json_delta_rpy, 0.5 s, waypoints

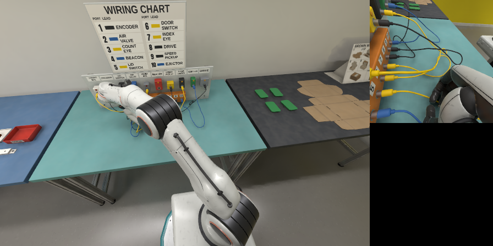R 652 304 862, 42 0 -91, -49 -84 -23, 0, tips 24 52 155, 26 81 156, 9 62 106, -14 57 93, -30 56 85. Base. Head -8 49. Camera 19 148 1503, 65 -9 -75, -14 -99 0

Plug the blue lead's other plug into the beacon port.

{"arm": {"position": {"x": -0.1, "y": 0.2, "z": -10.5}, "thumb": {"thumb_x": -0.1, "thumb_y": -0.3, "thumb_z": -0.4}, "index": {"index_x": -0.1, "index_y": 0.3, "index_z": 0.1}, "middle": {"middle_x": -0.1, "middle_y": 0.0, "middle_z": 0.1}, "ring": {"ring_x": -0.1, "ring_y": 0.0, "ring_z": 0.1}, "little": {"little_x": -0.1, "little_y": -0.1, "little_z": 0.3}}, "base": {"forward": 0.1, "left": 0.0, "turn_left": 0.0}, "head": {"pan": 0.1, "tilt": 0.0}}
